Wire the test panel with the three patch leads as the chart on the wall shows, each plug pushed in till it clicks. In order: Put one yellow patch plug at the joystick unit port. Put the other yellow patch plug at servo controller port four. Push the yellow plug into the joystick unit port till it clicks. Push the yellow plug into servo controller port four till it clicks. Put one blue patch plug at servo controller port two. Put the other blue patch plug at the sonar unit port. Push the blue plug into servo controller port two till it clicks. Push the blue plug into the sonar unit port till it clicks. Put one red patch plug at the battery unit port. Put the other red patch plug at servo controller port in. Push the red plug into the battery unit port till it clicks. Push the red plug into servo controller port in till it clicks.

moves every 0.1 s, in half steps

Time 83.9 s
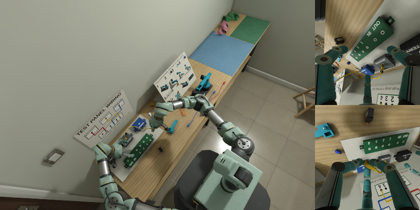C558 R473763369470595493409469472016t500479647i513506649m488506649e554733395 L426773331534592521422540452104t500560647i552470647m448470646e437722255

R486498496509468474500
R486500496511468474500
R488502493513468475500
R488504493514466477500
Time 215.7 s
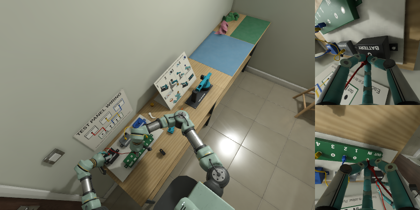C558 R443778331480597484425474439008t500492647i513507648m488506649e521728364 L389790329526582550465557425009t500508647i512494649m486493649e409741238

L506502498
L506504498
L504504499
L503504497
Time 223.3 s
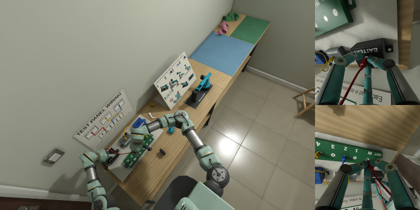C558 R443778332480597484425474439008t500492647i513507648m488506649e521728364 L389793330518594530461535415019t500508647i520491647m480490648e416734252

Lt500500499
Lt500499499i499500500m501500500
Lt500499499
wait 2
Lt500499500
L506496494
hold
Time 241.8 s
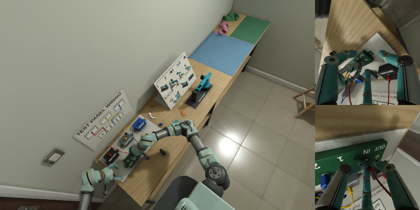C558 R431797331444582485424443469005t500493645i511504647m487505648e531755362 L413778296530593522424537447060t500538647i533481647m467481647e399730213

Rt500498503
Rt500497504
Rt500496504
Rt500499500
Rt500502498
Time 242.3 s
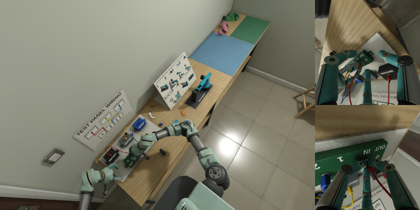C558 R431797331444582485424442469008t500490649i511505647m487505648e531756361 L413778296530593522424537447060t500538647i533481647m467481647e399730213

R499506498
R499508498
R500510500
R500510500
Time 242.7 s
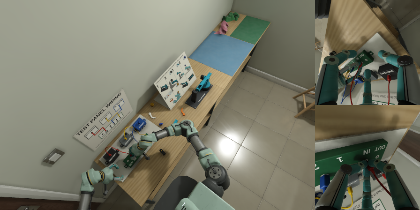C558 R431797331444582485424442469007t500492647i511505647m487505648e531756361 L413778296530593522424537447060t500538647i533481647m467481647e399730213

hold
hold
R502508499
hold
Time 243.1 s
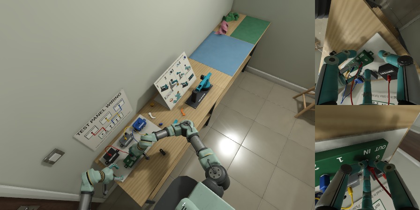C558 R431797332444581485424442469007t500492647i511505647m487506648e531756361 L413778296530593522424537447060t500538647i533481647m467481647e399730213

R502504499
R501502498
R502498499
R502496499
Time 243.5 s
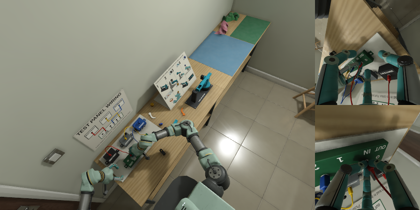C558 R431797332444582485424443469007t500492647i511505647m487506648e531756361 L413778296530593522424537447060t500538647i533481647m467481647e399730213

hold
hold
Ri508505500m492505500
Rt500501499m493504499
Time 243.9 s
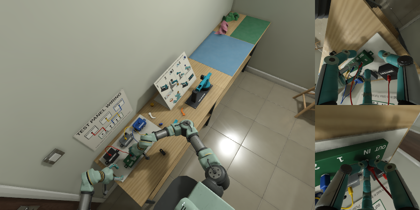C558 R431797332445582485424443469011t500492647i513506647m484507648e531756361 L413778296530593522424537447060t500538647i533481647m467481647e399730213

Rt500500499i507504499m493504499
Ri505503500m496502500
Ri501501501m500500501
Ri500501500m502500500
hold
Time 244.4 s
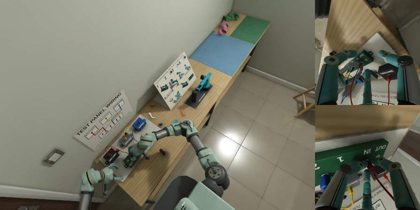C558 R431797332445582485424443469017t500492646i518510647m481510647e531756361 L413778296530593522424537447060t500538647i533481647m467481647e399730213

hold
hold
R499488498500498492500t500486501i501501500m499501500
R498478499502496485500
R495476497503494482500
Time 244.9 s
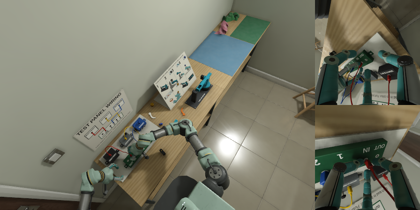C558 R431795332449585485421447468026t500480647i519511647m481510647e528753361 L413778296530593522424537447060t500538647i533481647m467481647e399730213

R497482497503494482500
R497484497504494480500
R495482497506492477500
R495482497504492478500
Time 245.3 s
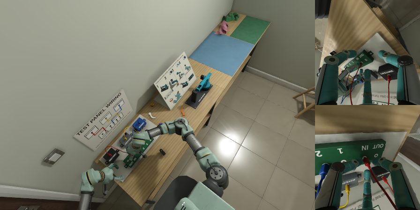C558 R430793331459590485418457463028t500478647i519511647m480511647e521746361 L413778296530593522424537447060t500538647i533481647m467481647e399730213

R497486497503494482500
R499490498
hold
hold
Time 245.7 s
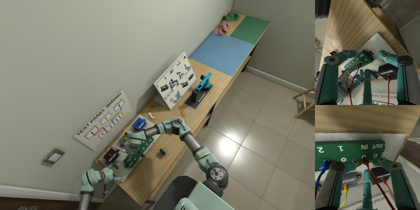C558 R429792331467593485416464461028t500478647i519511647m480511647e517742360 L413778296530593522424537447060t500538647i533481647m467481647e399730213

hold
Ri492496501m508496501
hold
Ri492496501m509495500
Ri492496498m508496498
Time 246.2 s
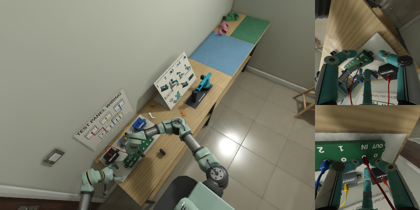C558 R429792331467593485416464461018t500478647i512507648m488507648e517742360 L413778296530593522424537447060t500538647i533481647m467481647e399730213

hold
hold
Ri496497499m504498499
Ri494496498m506498498
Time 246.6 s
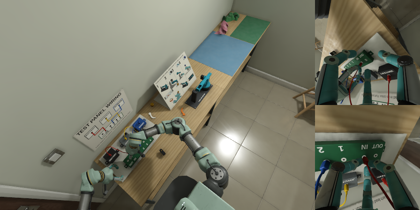C558 R429792331467593485416464461012t500478647i509505647m491505647e517742360 L413778296530593522424537447060t500538647i533481647m467481647e399730213

Ri493495497m508497496
Ri491495496m509498496
Ri490496495m510499495
Ri489497494m511500494
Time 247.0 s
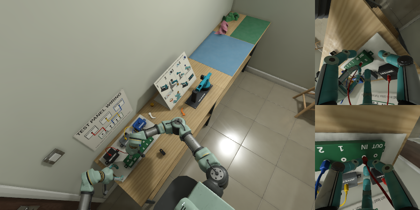C558 R429792331467593485416464461010t500478647i508503647m491503647e517742360 L413778296530593522424537447060t500538647i533481647m467481647e399730213

hold
hold
hold
R502500501
R502504501
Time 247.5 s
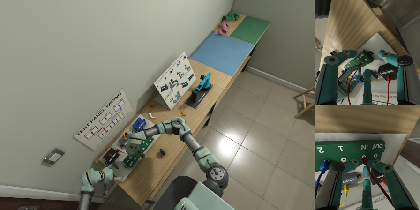C558 R429792331467593485416464461010t500478647i508503647m491503647e517742360 L413778296530593522424537447060t500538647i533481647m467481647e399730213

R502506501
R502510501
R502514501
R502518501i499501500m503502500 L502498499
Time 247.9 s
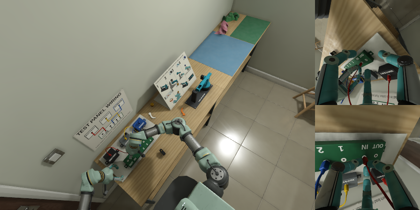C558 R429792331466593485416463461010t500478647i507504646m491503646e517743360 L413778296530593522424537447060t500538647i533481647m467481647e399730213

R502522501i499502501m505503501
R502522501m507503501
R504522499i497499500m508500499
R506524498i496495499m508496498
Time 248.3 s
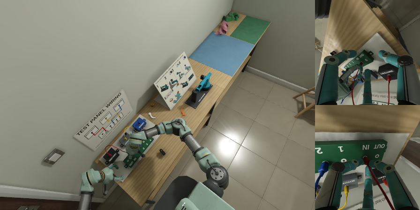C558 R429794332466593485416463461013t500478647i509508648m494508648e517744359 L413778296530593522424537447060t500538647i533481647m467481647e399730213

Ri493492497m506493496
hold
hold
R506526498
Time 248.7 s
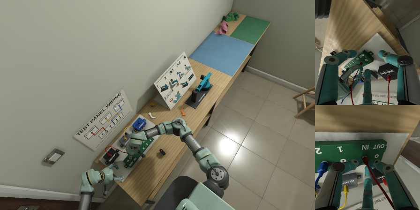C558 R429794331465592485416462461011t500478647i509506648m493506648e517744359 L413778296530593522424537447060t500538647i533481647m467481647e399730213

hold
R506526500500500494500i497497498m500497498
R506524500i495496496m499496497
R506518500i494495495m499494497
R506510500i493493495m501492497
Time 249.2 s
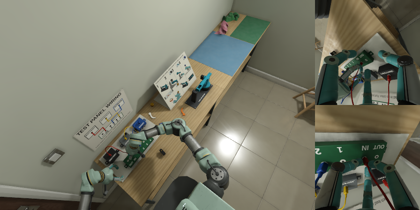C558 R429794331466593485416463460012t500478647i508506646m491506646e517744359 L413778296530593522424537447060t500538647i533481647m467481647e399730213

R509504502i493491496m503490498
R509498502i493490497m504489498
hold
hold
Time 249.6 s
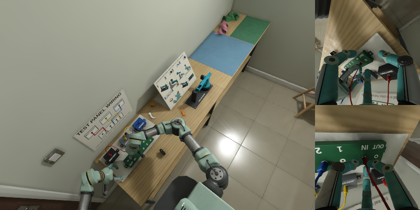C558 R429793331467593485416464460009t500478647i507502647m491501646e516743359 L413778296531593522424537447060t500538647i533481647m467481647e399730213

hold
hold
Rt500501500i513510500m489511500
Ri515512499m488513499
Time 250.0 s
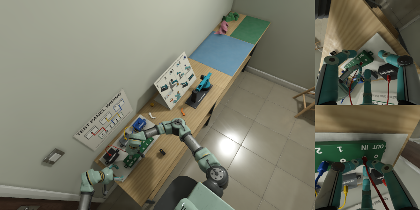C558 R429794331467593485416464461010t500478647i508503646m491502646e516743359 L413778296530593522424537447060t500538647i533481647m467481647e399730213

Ri516512499m487513500
Ri506504500m495504500
R501500498i499499501m500499501
R501504498m502497501
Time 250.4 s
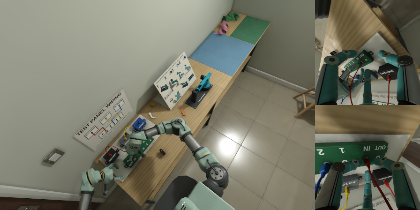C558 R430794332468593485415464461030t500479647i521512646m480513646e517743359 L413778296530593522424537447060t500538647i533481647m467481647e399730213

R504510499
R504514501
R504512501
R502506499
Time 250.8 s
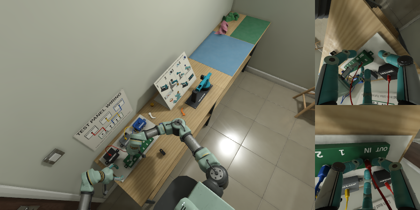C558 R430797332468593485415464461026t500479647i518511647m482511647e517745359 L413778296530593522424537447060t500538647i533481647m467481647e399730213

hold
hold
hold
Ri492495500m508495500
Ri492496501m508496501
